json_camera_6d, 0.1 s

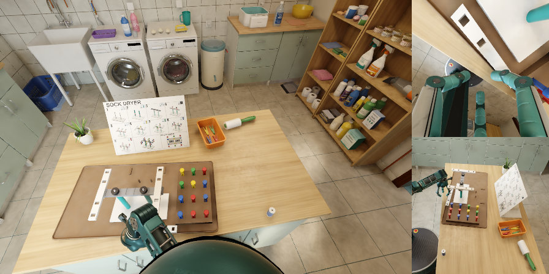R -220 405 732, 13 61 78, 93 -35 11, 46, tips 0 -31 153, 27 16 152, -27 15 153. Base. Head 5 49. Camera 1735, 0 -66 -75
{"arm": {"position": [-0.220, 0.405, 0.732], "rotation": [-0.344, -0.714, 0.610, 0.929, -0.351, 0.113], "gripper": 0.046, "thumb": [0.000, -0.031, 0.153], "index": [0.027, 0.016, 0.152], "middle": [-0.027, 0.015, 0.153]}, "base": [0.000, 0.000, 0.000], "head": [0.080, 0.853]}

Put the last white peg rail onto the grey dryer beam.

{"arm": {"position": [-0.176, 0.422, 0.729], "rotation": [-0.252, -0.725, 0.641, 0.954, -0.299, 0.038], "gripper": 0.039, "thumb": [0.000, -0.029, 0.153], "index": [0.025, 0.015, 0.152], "middle": [-0.024, 0.013, 0.153]}, "base": [0.000, 0.000, 0.000], "head": [0.081, 0.854]}
